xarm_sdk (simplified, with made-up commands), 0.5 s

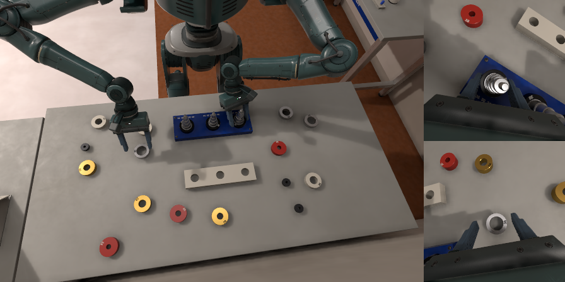R 414 -273 63, 50 1 -87, 0 -100 -1, 71. L 339 101 41, 47 16 -87, 34 -94 1, 54. Base. Camera 729 -79 787, -39 8 -92, 13 99 3
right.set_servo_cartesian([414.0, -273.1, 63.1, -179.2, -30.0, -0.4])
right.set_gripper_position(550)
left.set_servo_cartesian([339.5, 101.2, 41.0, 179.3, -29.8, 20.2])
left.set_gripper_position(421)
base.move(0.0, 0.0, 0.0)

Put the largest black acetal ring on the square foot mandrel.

right.set_servo_cartesian([413.3, -273.0, 53.6, -179.2, -30.0, -0.4])
left.set_servo_cartesian([339.6, 101.2, 41.1, 179.5, -29.2, 20.1])
left.set_gripper_position(552)
base.move(-0.1, -0.1, 0.0)
